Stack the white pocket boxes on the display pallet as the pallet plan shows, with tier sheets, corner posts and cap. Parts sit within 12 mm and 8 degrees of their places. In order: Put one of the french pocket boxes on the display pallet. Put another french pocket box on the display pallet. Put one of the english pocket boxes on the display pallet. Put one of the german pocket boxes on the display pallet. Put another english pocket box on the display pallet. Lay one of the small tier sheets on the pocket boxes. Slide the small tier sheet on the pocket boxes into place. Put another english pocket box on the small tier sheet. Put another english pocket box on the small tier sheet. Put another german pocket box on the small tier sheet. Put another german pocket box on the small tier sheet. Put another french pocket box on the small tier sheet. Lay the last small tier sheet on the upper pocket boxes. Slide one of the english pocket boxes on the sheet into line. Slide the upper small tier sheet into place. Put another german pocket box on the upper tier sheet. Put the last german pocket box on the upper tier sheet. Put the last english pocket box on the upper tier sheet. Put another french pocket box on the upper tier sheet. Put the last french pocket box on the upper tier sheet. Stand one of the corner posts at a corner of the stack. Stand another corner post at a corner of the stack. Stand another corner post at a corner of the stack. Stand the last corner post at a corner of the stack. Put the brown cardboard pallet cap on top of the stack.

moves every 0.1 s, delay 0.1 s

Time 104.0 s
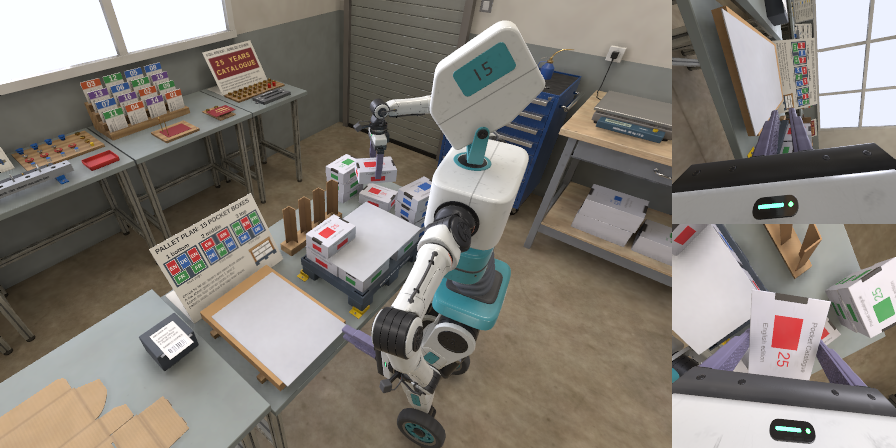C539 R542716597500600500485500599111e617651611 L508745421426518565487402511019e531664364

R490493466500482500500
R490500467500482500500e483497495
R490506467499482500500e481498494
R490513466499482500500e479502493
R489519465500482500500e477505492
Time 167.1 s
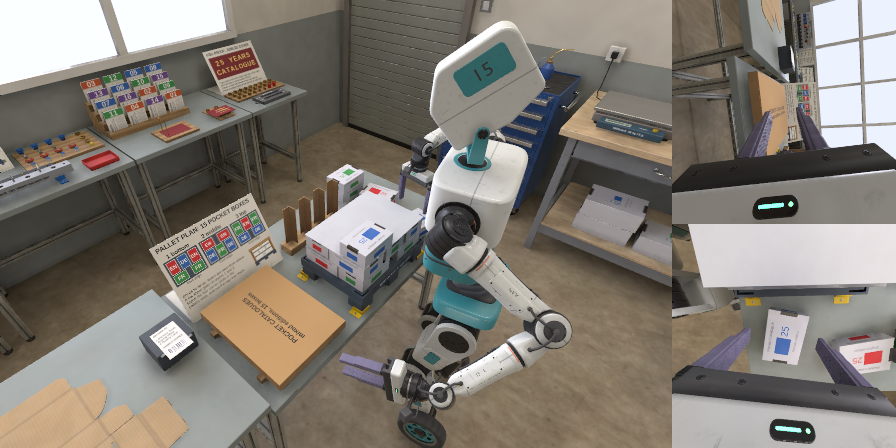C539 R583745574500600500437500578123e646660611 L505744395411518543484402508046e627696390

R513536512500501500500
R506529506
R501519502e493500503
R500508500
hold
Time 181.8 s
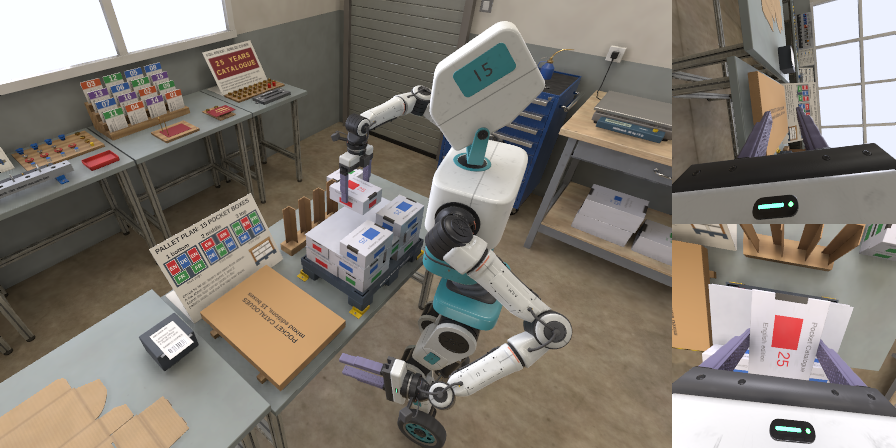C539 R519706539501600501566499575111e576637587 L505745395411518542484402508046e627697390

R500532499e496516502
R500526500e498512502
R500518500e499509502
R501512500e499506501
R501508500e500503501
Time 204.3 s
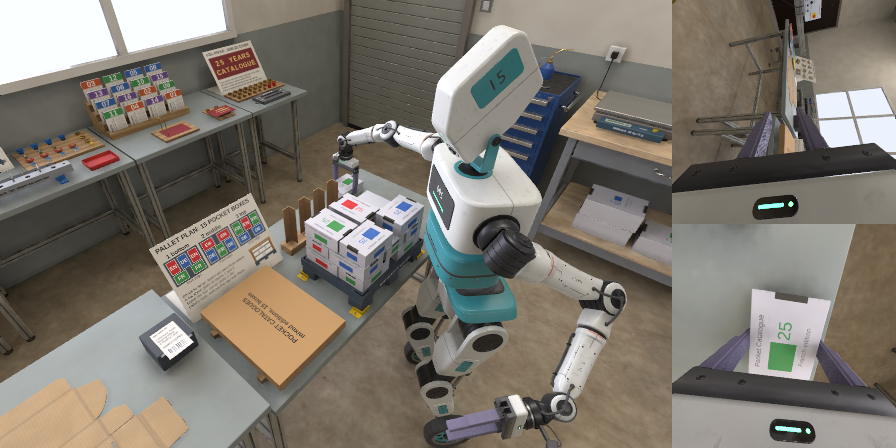C539 R513776654500600500426500567111e559676603 L568744350402518487483402498046e672697413

R503453492500503500500
R505451482500508501500
R508455473499514501500
R509457467498516500500
R508457464499516500500
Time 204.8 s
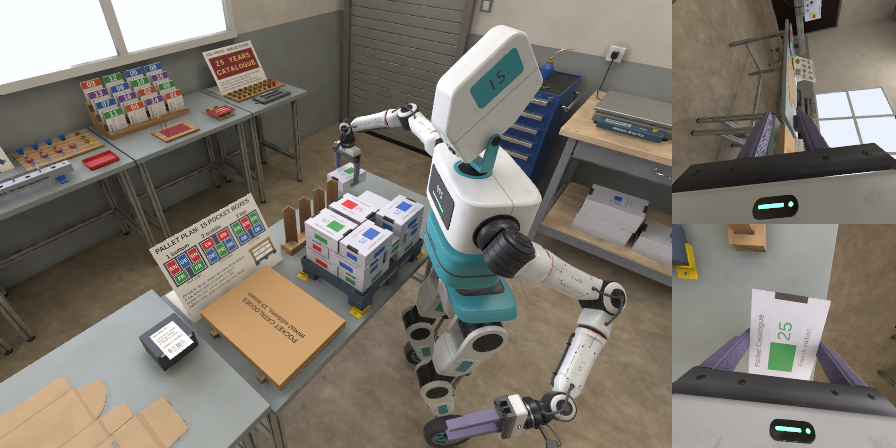C539 R515755647500600501435499576111e577662612 L568744350402518487483402498046e672697413

R508457464499517500500
R510457464499517500500
R510458464499517500500
R509458463499517500500e516506499
R510460461499516500500e511506500
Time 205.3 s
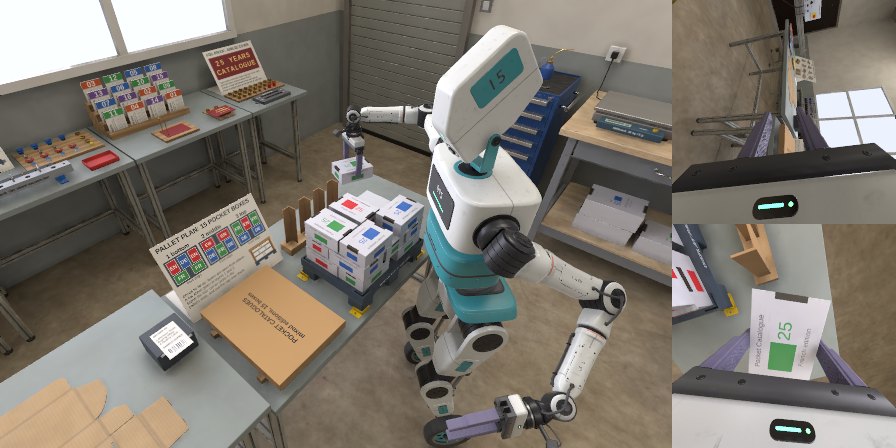C539 R521733628500600501462499593111e595664614 L568744350402518487483402498046e672697413

R510464460499516500500e508506499
R511471460499517499500e505503500
R510476462499518500500
R511481462499518499500
R510483461498518500500
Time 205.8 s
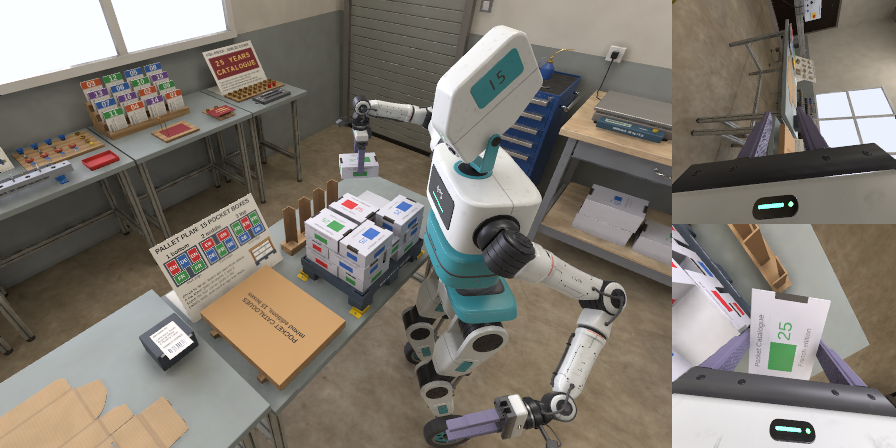C539 R526716608500600501495499600111e599666613 L568744350402518487483402498046e672697413

R510485460499518500500
R511485460499518499500
R511485459499518499500
R511485459499518499500
R511485459499518500500
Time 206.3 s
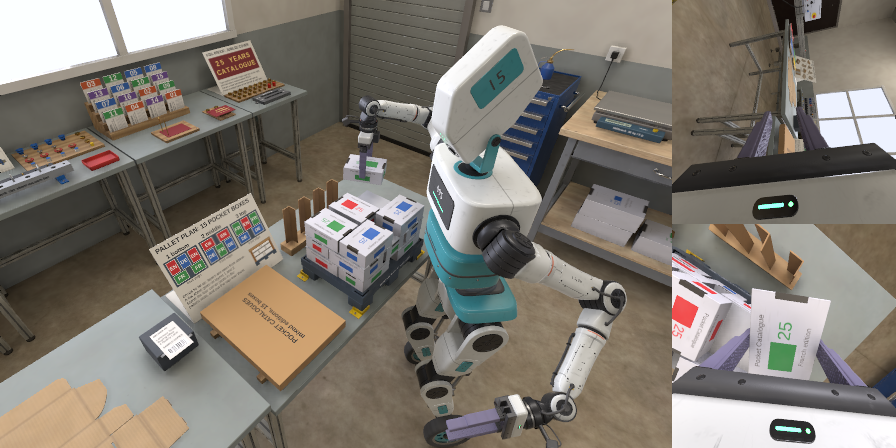C539 R532709587500600501531499595111e598665613 L568744350402518487483402498046e672697413

R511486459498517500500
R510489462498517499500
R509494466499517499500
R507507473499512499500
R505520481499506499500
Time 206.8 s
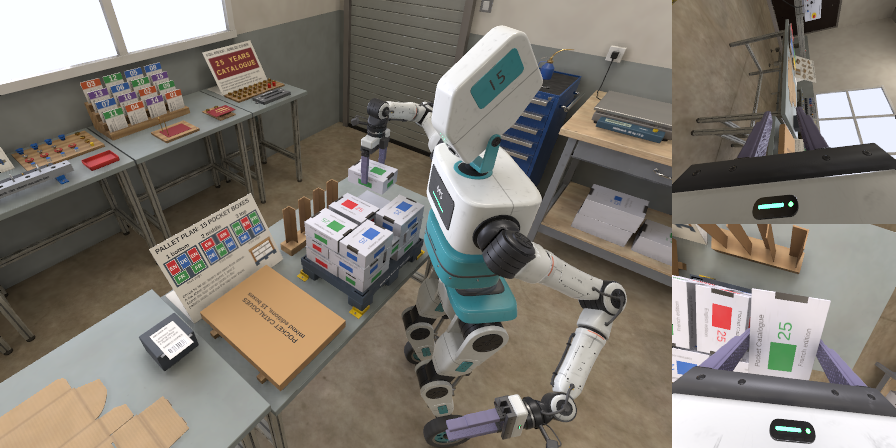C539 R538704567499600501561500579111e591662614 L568744350402518487482402498046e672697413

R504529490
R502533496
R501529498
R500521499e504504499
R500514499e503505499
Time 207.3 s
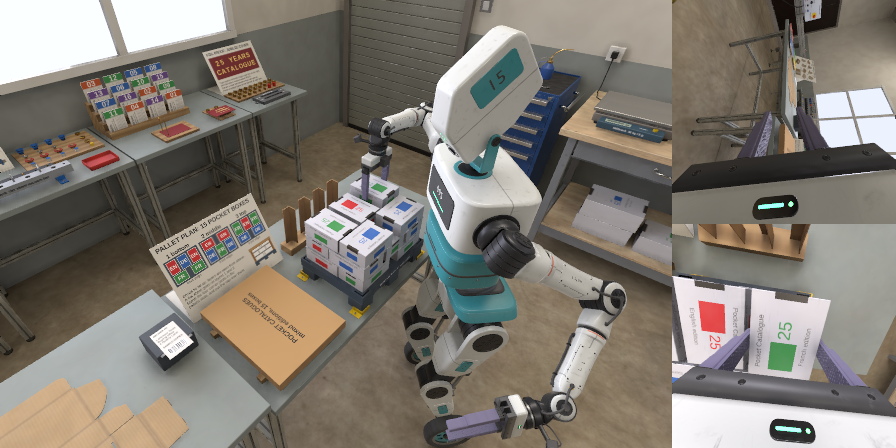C539 R539719561500600500566500575111e592662614 L568744350402518487483402498046e672697413

R500510500
R500504500
hold
hold
hold
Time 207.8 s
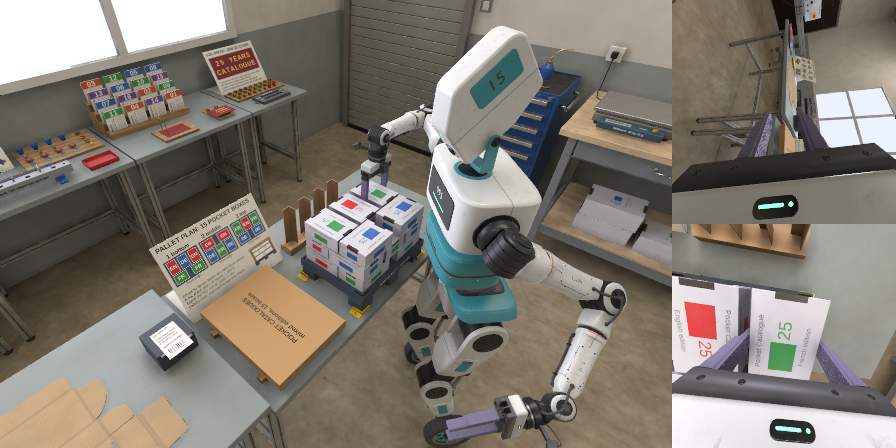C539 R539725561500600500566500576111e593663614 L568744350402518487483402498046e672697413

hold
R500498499
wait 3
R501500499500500500510
R501500499500500500504
hold
hold
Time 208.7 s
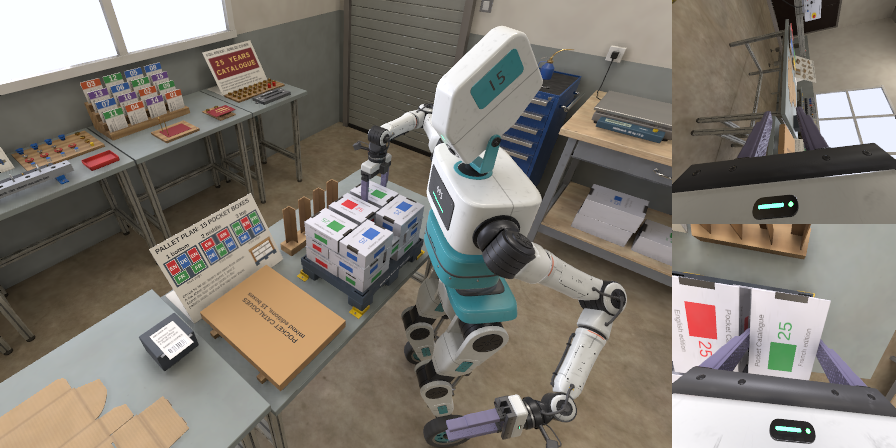C539 R539725561500600500566500576111e592663614 L568744350402518487483402498046e672697413

hold
hold
R500496500
R500487500
R500479500
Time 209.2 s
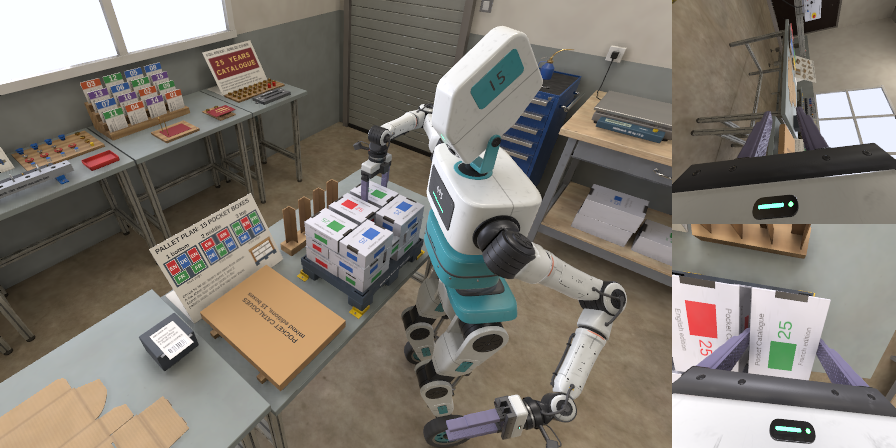C539 R539725561500600500566500576115e593663614 L568744350402518487483402498046e672697413

R500476500
R498475502500502500500
R495477506500505500500
R491482509500509500500
R489491512500514499500
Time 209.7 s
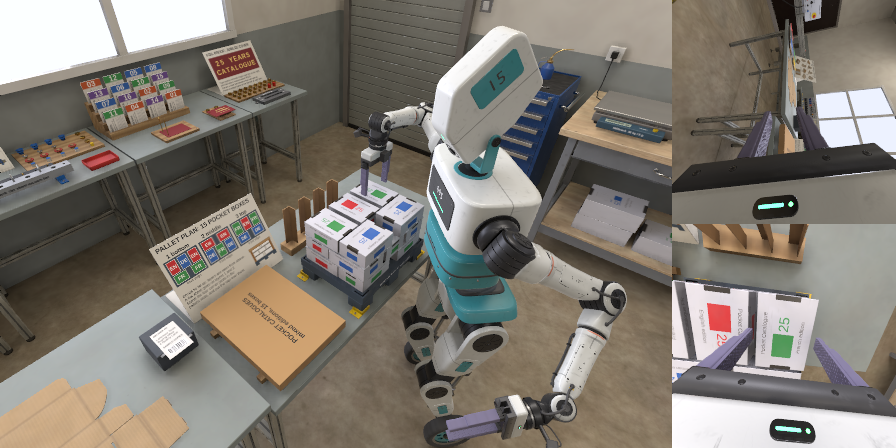C539 R538712562499600500568501573115e591662614 L568744350402518487483402498046e672697413

R487499514500516499500
R486502516500517500500
R486502516500518500500
R486502516501517500500
R485502515501517500477
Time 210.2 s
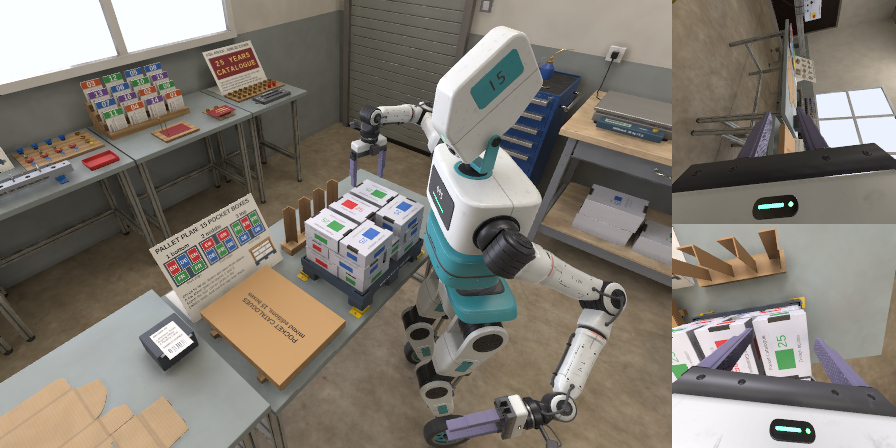C539 R531710570500600499587500549115e589662614 L568744350402518487483402498046e672697413

R485502515500517501500
R486502516500517501473
R486502516501517500500
R485502515501517500483
R485502515500517500500
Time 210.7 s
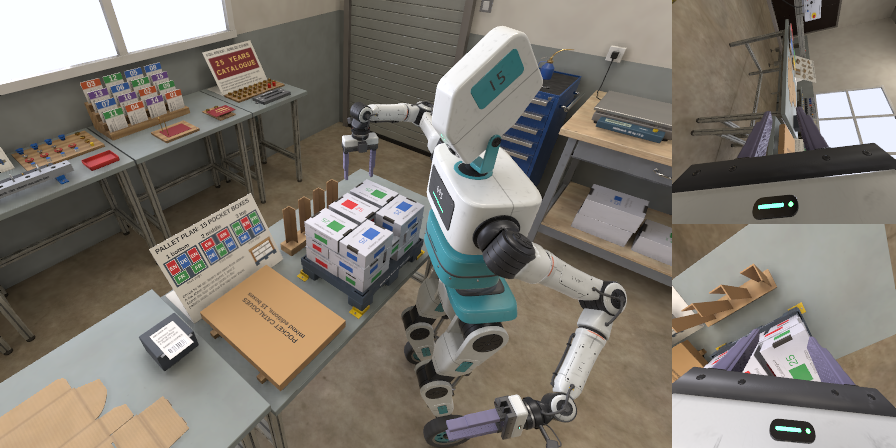C539 R523711579500600500598500519088e587661613 L568744350402517487483402498046e672697413

R486502516500517501496
R486504515501517501500
R486505515501517500496
R486505515500517500500
R486506515500517500495
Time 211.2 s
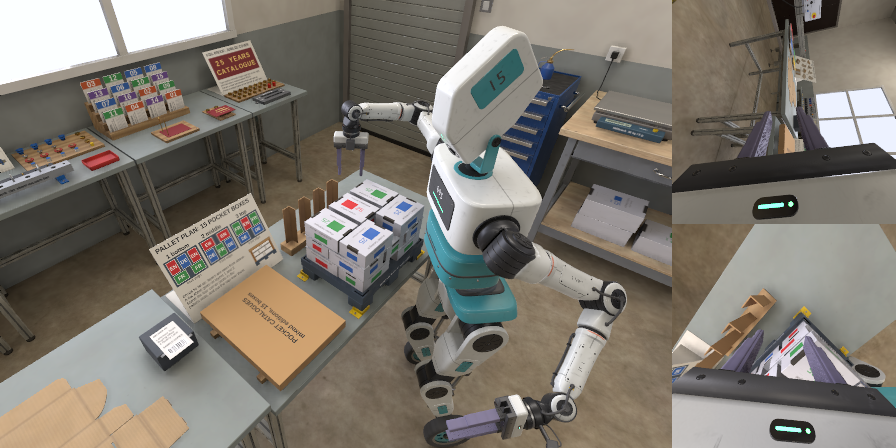C539 R515713587500600500599500486075e584660613 L568744350402518487483402498046e672697413

R486508515500517500500
R485510516500517501495
R485512517501517501500
R485513516501517500495e492496497
R485514515500516500500e491496497
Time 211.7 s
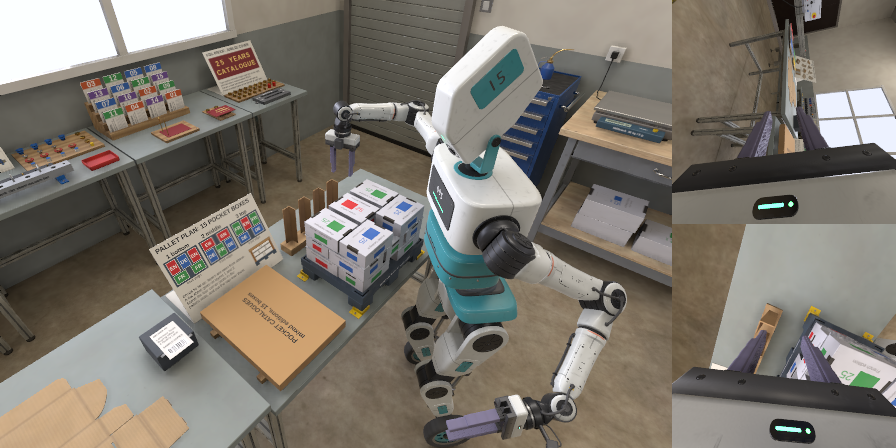C539 R507718596500600500589500454065e580660612 L568744350402518487483402498046e672697413

R487513513500514501500e493498497
R491510510501511501500e495500498
R495506507501507501500e497500498
R498503503e499500499
R499500501500501500497e500499500
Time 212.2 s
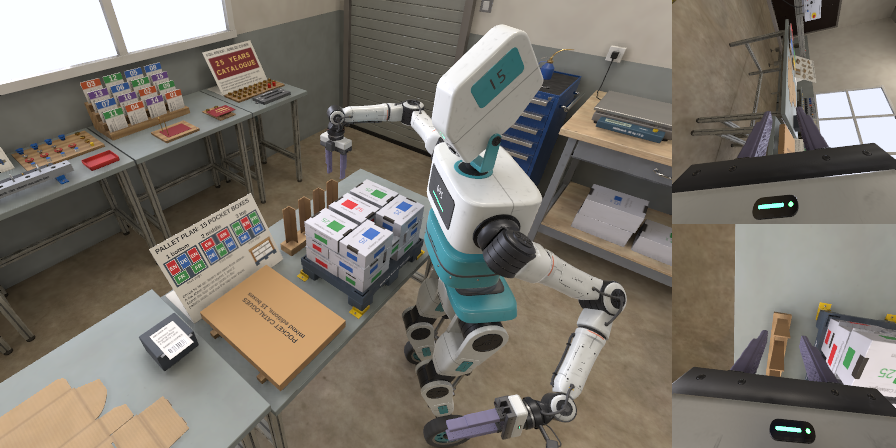C539 R502724602500600500576500435060e576659611 L568744350402518487483402498046e672697413

R500499499500500500497
hold
hold
R500500501500500500497
R500500501500500500497
R500500500
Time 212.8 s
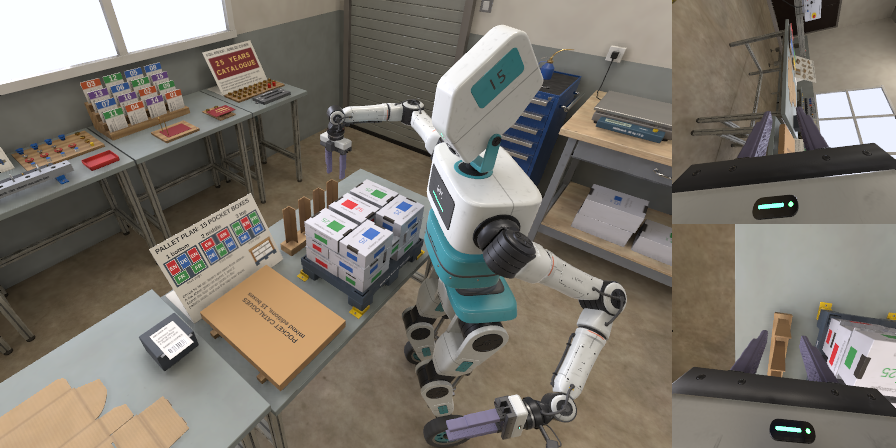C539 R501724602500600500575500434060e576659611 L568744350402518487483402498046e672697413

R500500500500500500497
hold
hold
R499509499
R498519499500500500497
R498525500
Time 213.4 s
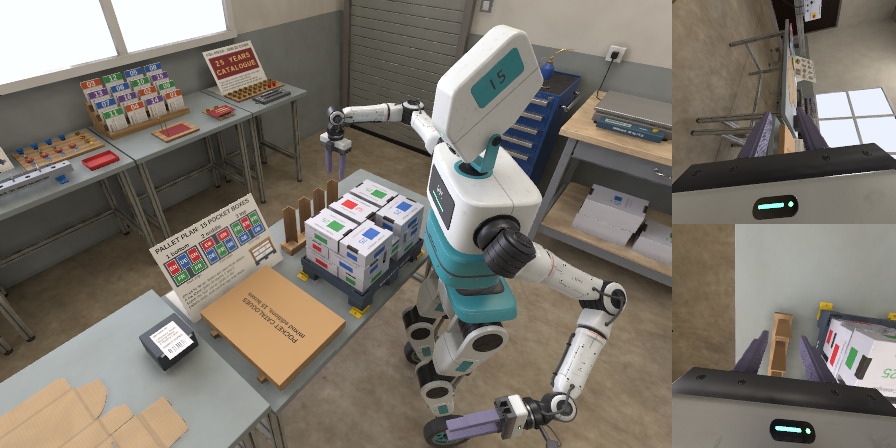C539 R501726602500600500575500434057e576659611 L568744350402518487483402498046e672697413

R499526500500500500497
R500524500
R500519500
R500510500
R500503500
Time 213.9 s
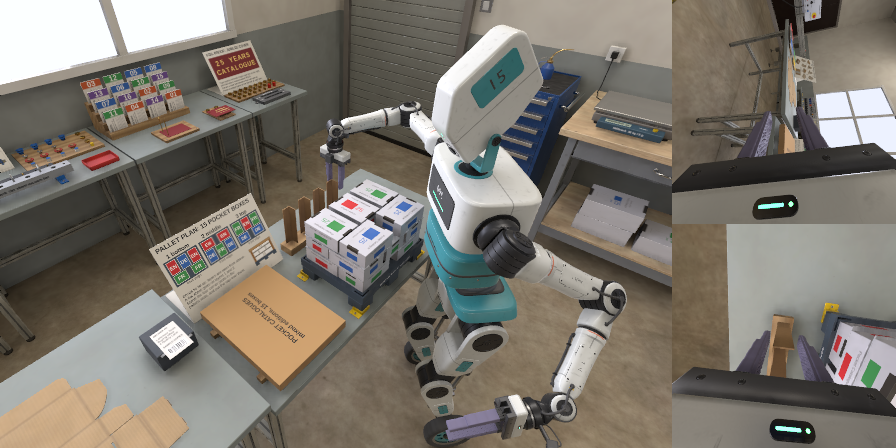C539 R501739602500600500575500434051e574660611 L568744350402518487483402498046e672697413

hold
R500500500500500500497
hold
hold
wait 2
R500500500500500500497
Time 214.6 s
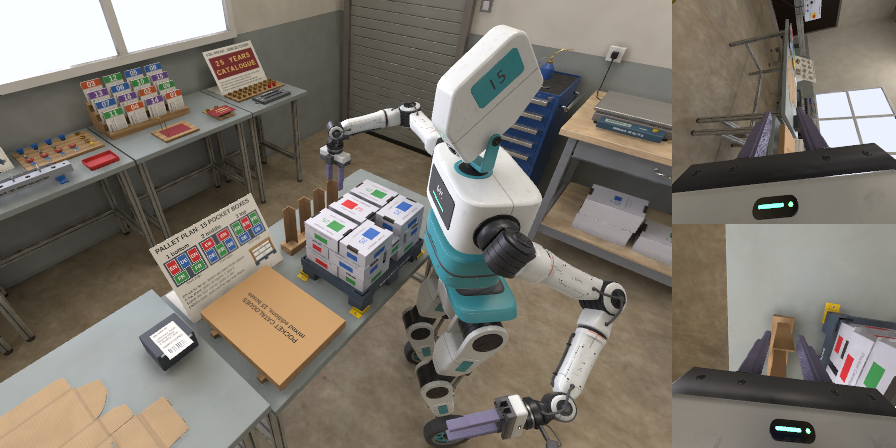C539 R501739602500600500575500434048e574660611 L568744350402518487483402498046e672697413

hold
R500500500500500500497
hold
R500500500500500500497
hold
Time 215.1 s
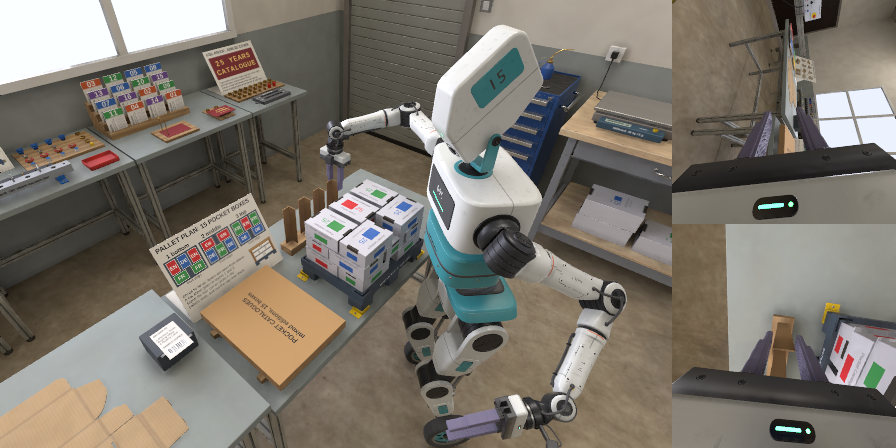C539 R501739602500600500575500434042e574660611 L568744350402518487483402498046e672697413

R500500500500500500497
hold
R500500500500500500497
hold
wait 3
R500492500
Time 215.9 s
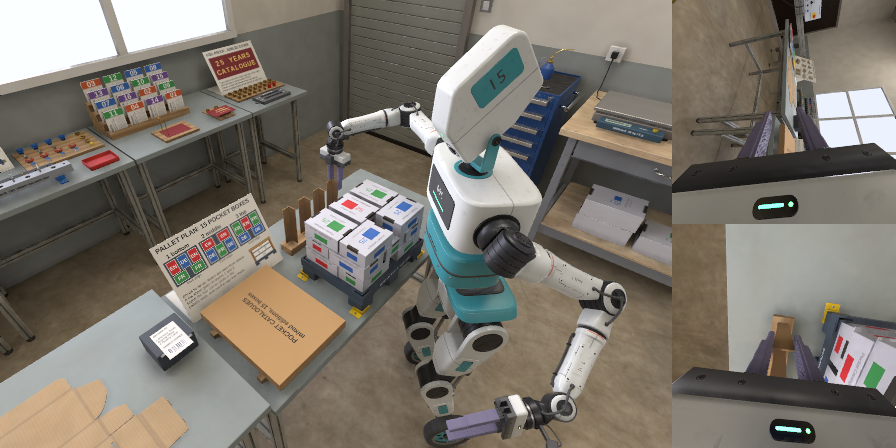C539 R501739602500600500575500434035e574660611 L568744350402518487483402498046e672697413

R500484500
R500479500
R500477500
R502470499
R508466498
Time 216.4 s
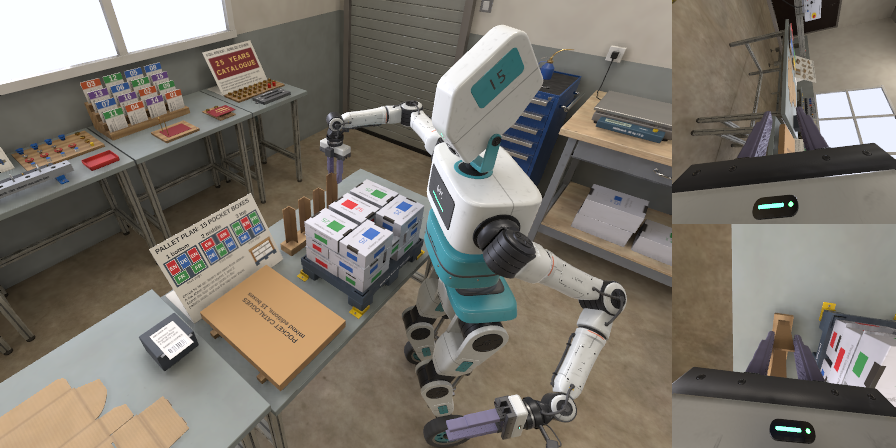C539 R501729602500600500575500434035e575659611 L568744350402518487483402498046e672697413

R522471495
R536481492
R544488490
R545492489e539513502
R544493489e536516500
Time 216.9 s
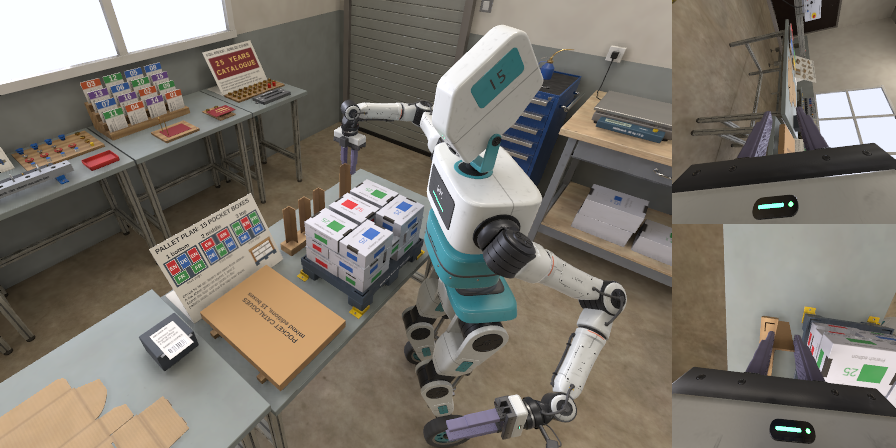C539 R515717599500600501575501434035e588661613 L568744350402518487483402498046e672697413

R541494489
R532497489
R523500488
R515501486
R510502484
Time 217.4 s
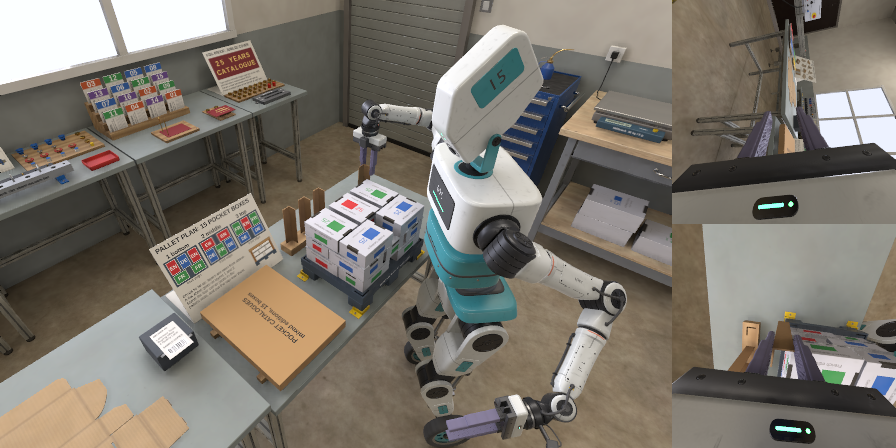C539 R535715592500600501575501434035e604668613 L568744350402518487483402498046e672697413

R507502484
R506502486
R503502492
R501501497499500500500
hold
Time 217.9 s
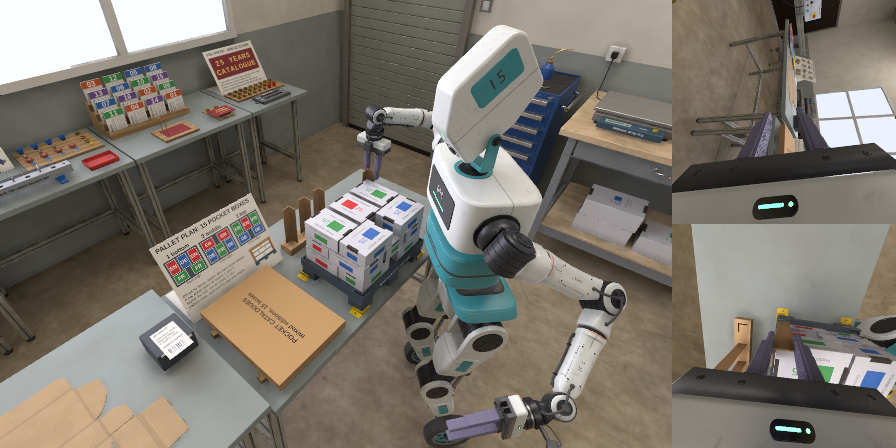C539 R538716585500600500575500434035e605668613 L568744350402518487483402498046e672697413

hold
hold
R499502500
R499505500
R499506500
R500506501
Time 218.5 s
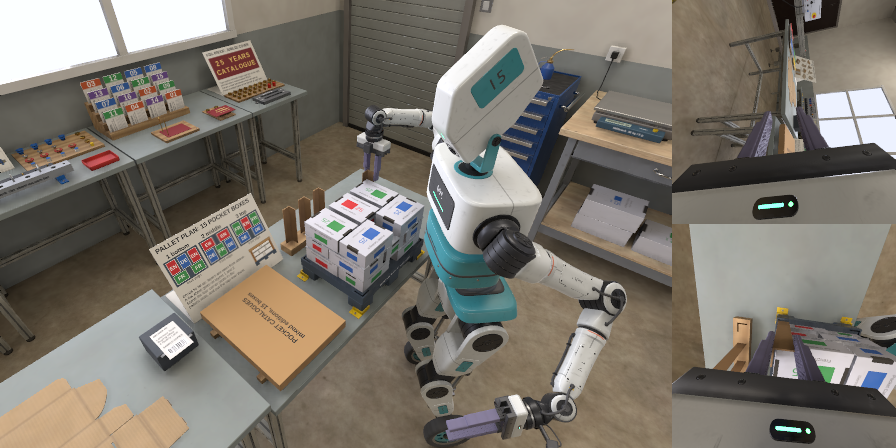C539 R538717585500600500575500434035e605668613 L568744350402518487483402498046e672697413

R500505501
R500505500
R500506500
R500506500
R500505500
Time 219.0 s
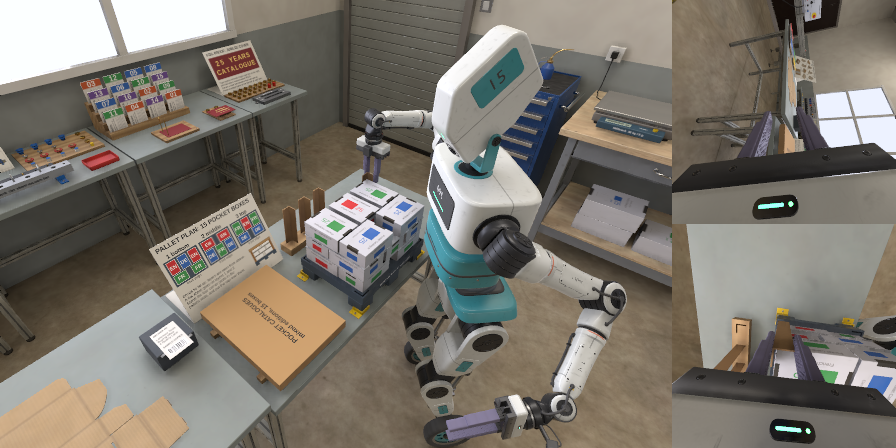C539 R538721586500600500575500434035e606668612 L568744350402518487483402498046e672697413

R500505500
R500506500
R500506500
R500505500
R500505499
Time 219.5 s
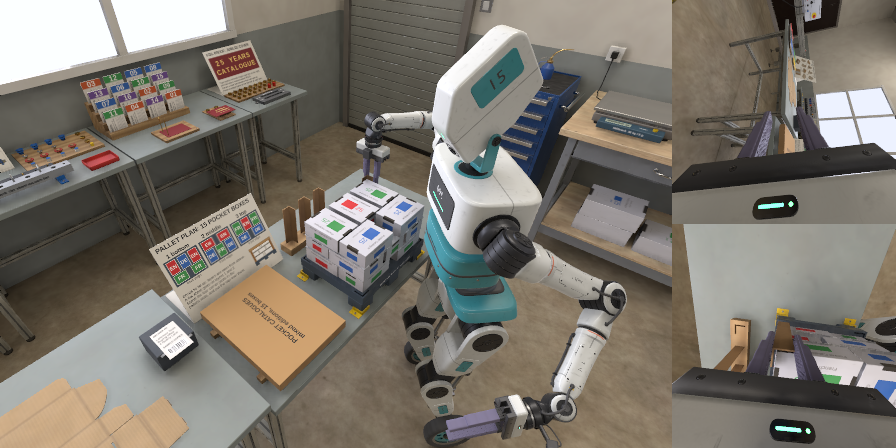C539 R538724586500600500575500434035e607667612 L568744350402518487483402498046e672697413

R500506499
R500506500
R500505501
R500504500e501503500
Re501504500
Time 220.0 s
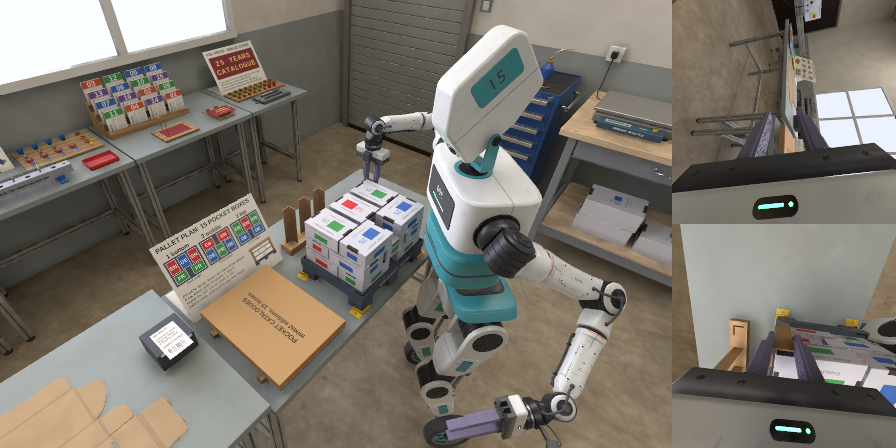C539 R538727585500600500575500434035e607667612 L568744350402518487483402498046e672697413

R500500500
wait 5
R500500500500500500510
hold
hold
hold
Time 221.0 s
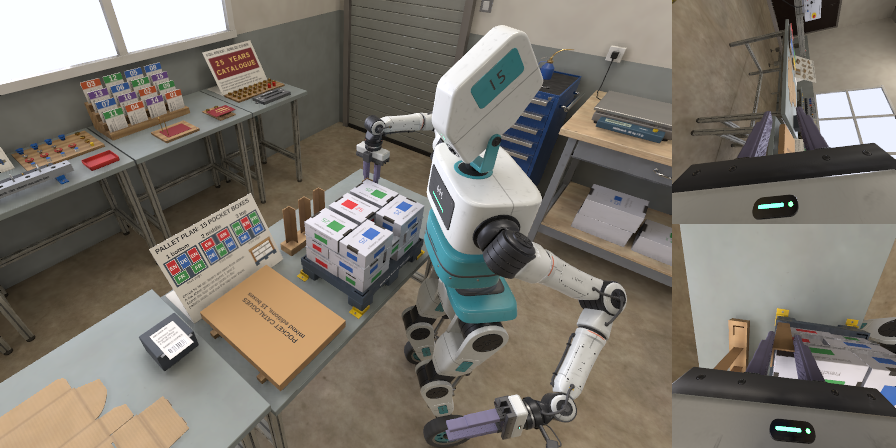C539 R538727585500600500575500434035e607668612 L568744350402518487483402498046e672697413

hold
hold
hold
R500492500
R500481500
R499474500
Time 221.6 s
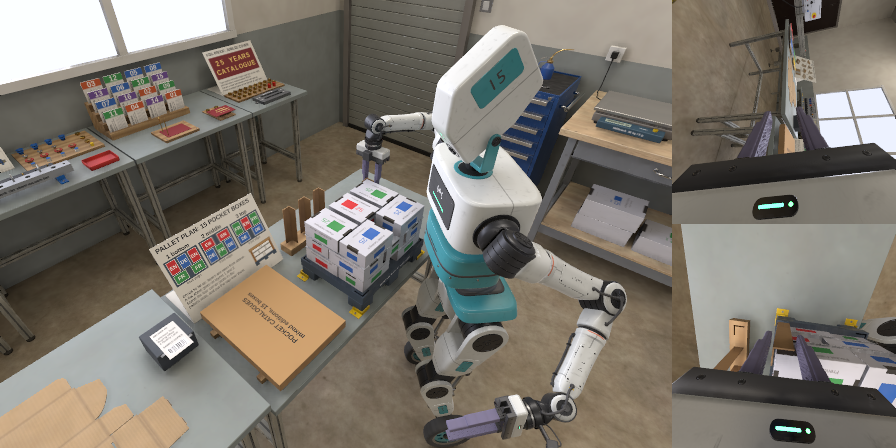C539 R538724585500600500575500434045e607668612 L568744350402518487483402498046e672697413

R499471500
R491473500
R480477500
R467487500
R457499500500500500507
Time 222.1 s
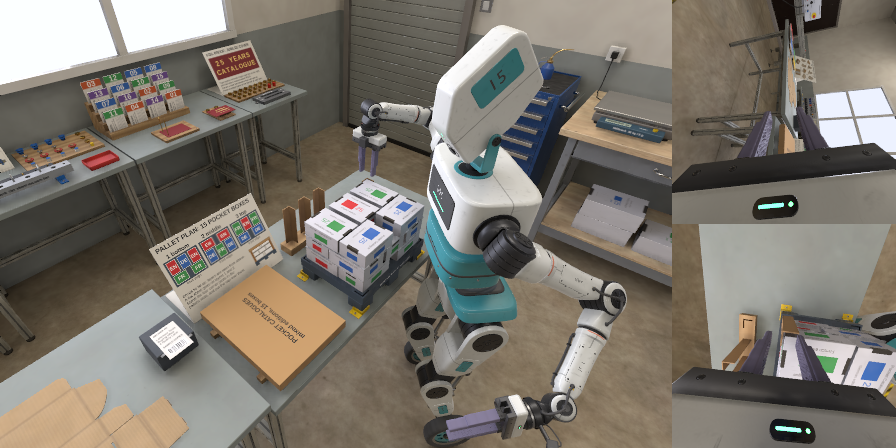C539 R533711586500600500575500434045e600665613 L568744350402517487483402498046e672697413

R452507501
R451509501501500500510
R452512501
R453516501
R456519501
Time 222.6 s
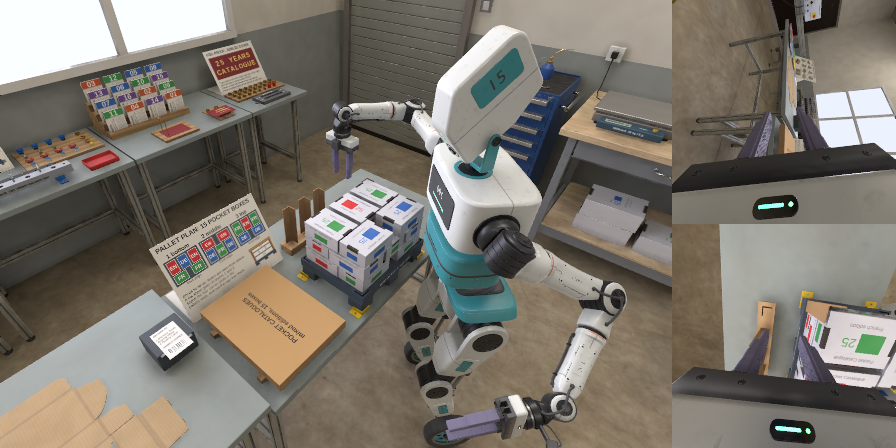C539 R506715586501600500575499434055e577658612 L568744350402518487483402498046e672697413

R459521501500500502503e468495488
R467519501
R476514501
R487510501
hold
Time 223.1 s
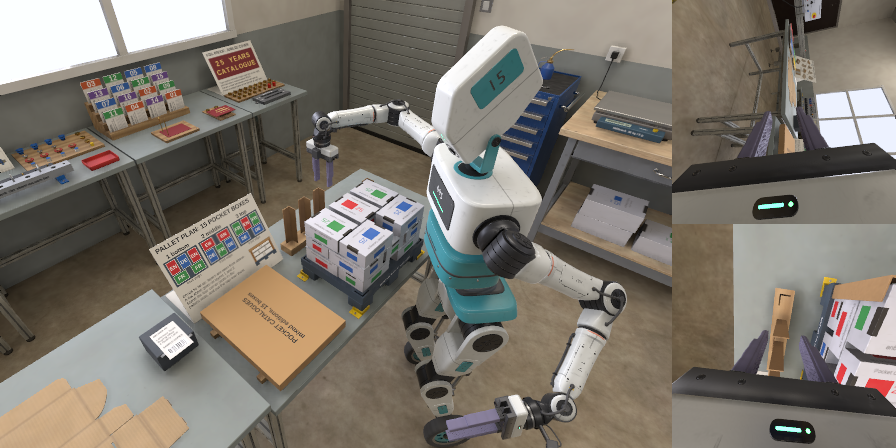C539 R488724586501600500575499434058e561656606 L568744350402518487483402498046e672697413

hold
R500500500
R500500500500500500497
R499507500
R499516500
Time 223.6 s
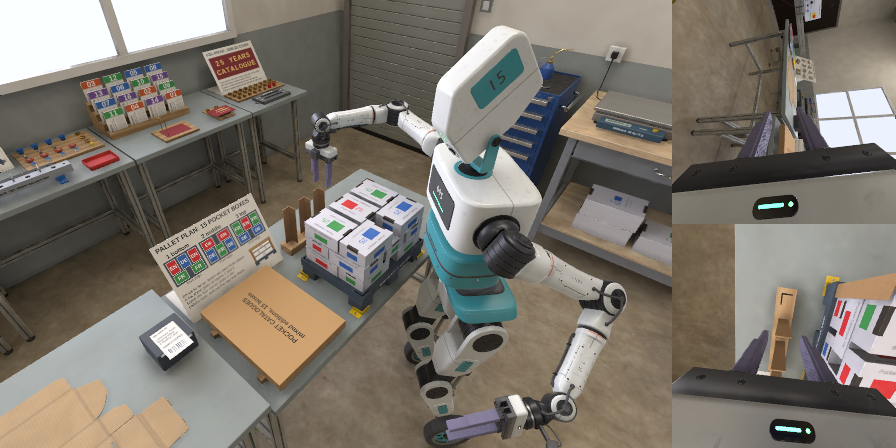C539 R487725586500600500575500434058e560656606 L568744350402518487483402498046e672697413

R499523500500500500497
R499526500
R499524500
R500520500
R500513500
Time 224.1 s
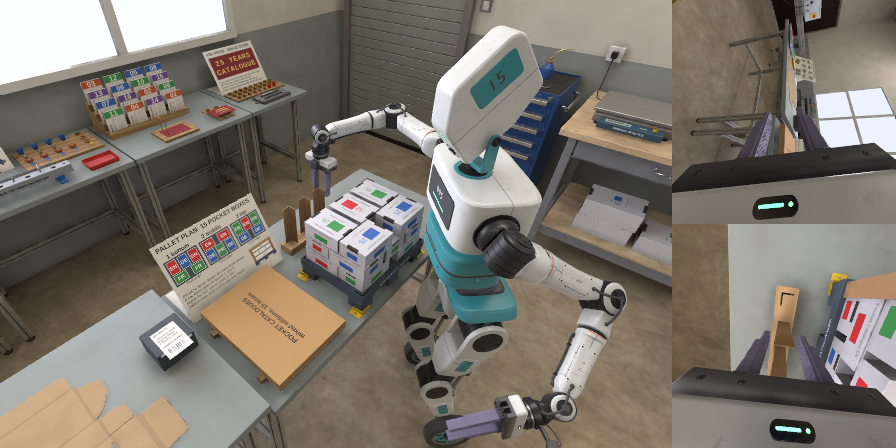C539 R487737586500600500575500434052e559659605 L568744350402518487483402498046e672697413

hold
R500501499500499500497
hold
R500500500500500500500
hold
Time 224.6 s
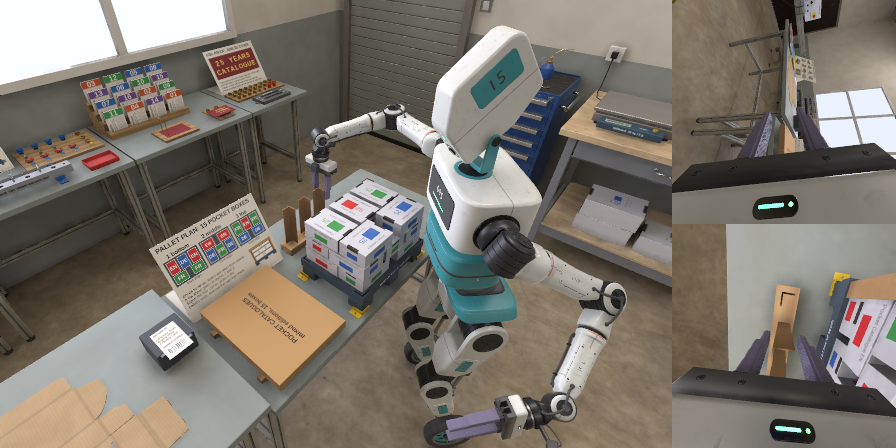C539 R487739586500600500576500435049e559660605 L568744350402518487483402498046e672697413

R500500500500500500497
hold
R500500500500500500497
hold
R500500500500500500497
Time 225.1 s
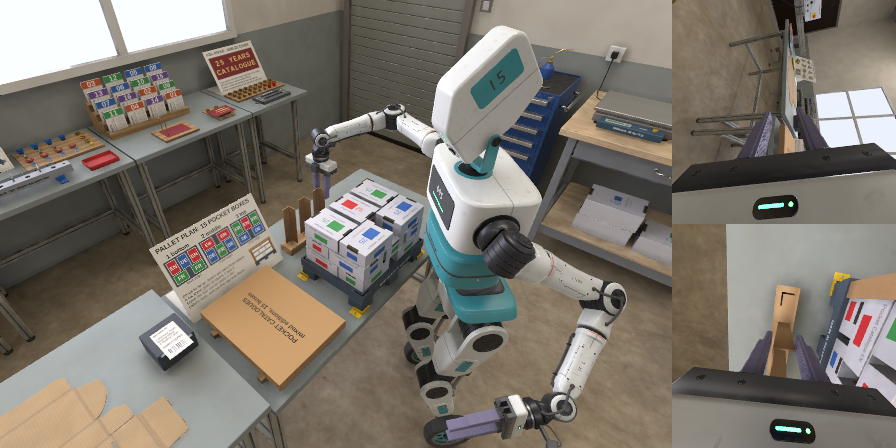C539 R487739586500600500576500435043e559660605 L568744350402518487483402498046e672697413

hold
R500500500500500500497
hold
R500500500500500500497
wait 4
R500492500500500500497
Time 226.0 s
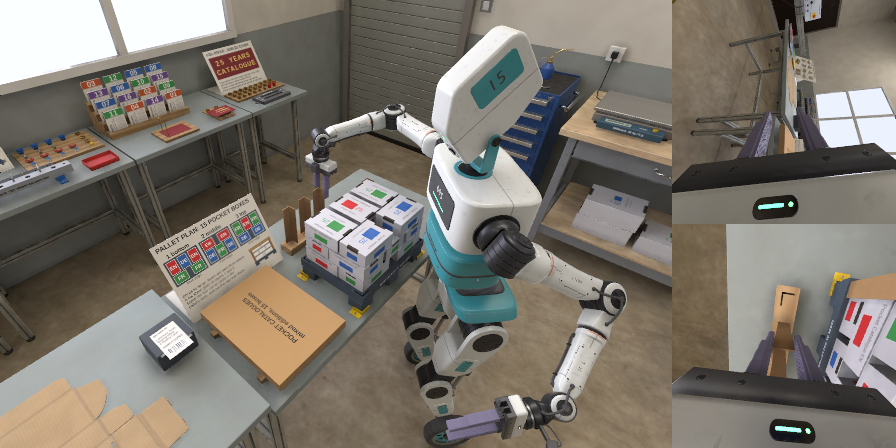C539 R487739586500600500576500435036e559660605 L568744350402518487483402498046e672697413

R500484500
R500479500
R501476499
R502468497500499500500
R504461492500496500500
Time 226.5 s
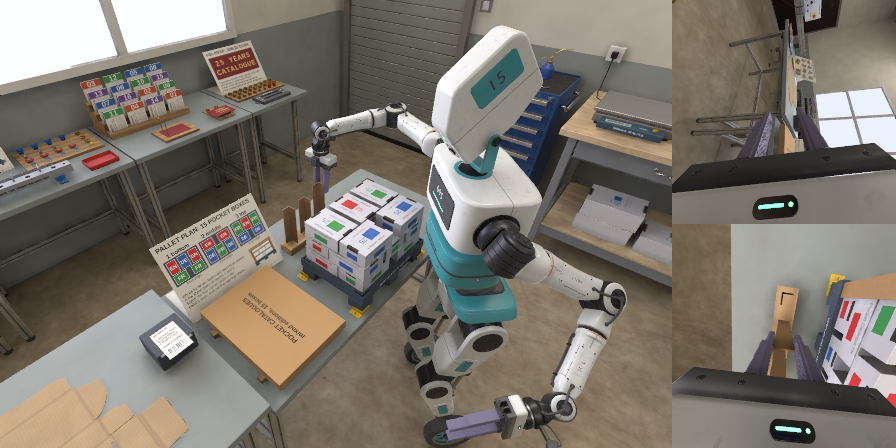C539 R487731586500600500576500435035e559658605 L568744350402518487483402498046e672697413

R511464478500486500500e501490500
R516473464500476499500e500489499
R508481456500471499500
R495488454500469500500
R479494455500471500500
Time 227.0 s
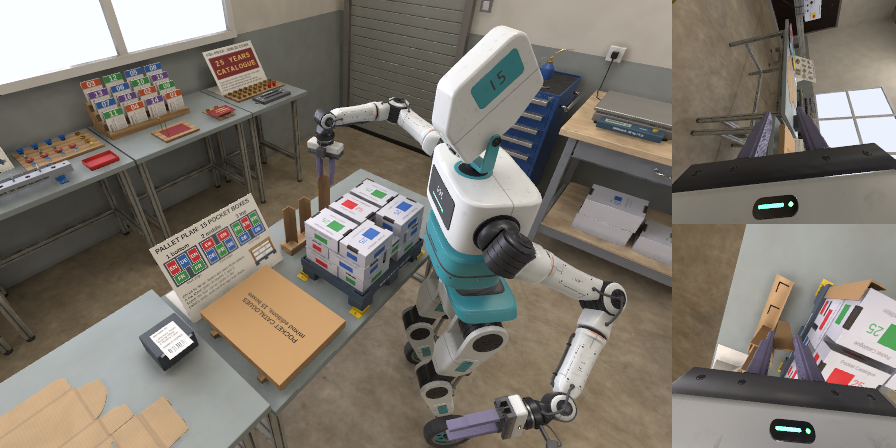C539 R492714572500600500592500462035e559653605 L568744350402517487483402498046e672697413

R469498458500473499500
R464500459500474499500
R463501460499474500500
R463500461499474501500
R463500461500474501500
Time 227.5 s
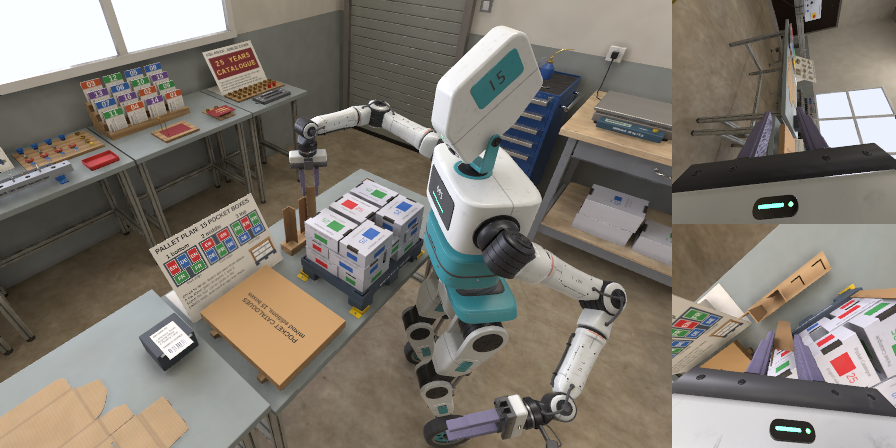C539 R475712548501600500599499514035e538650588 L568744350402518487483402498046e672697413

R463500460500474501500
R465500459500474501500
R473500456500472502500
R484500453500470502500
R500500452499470501500
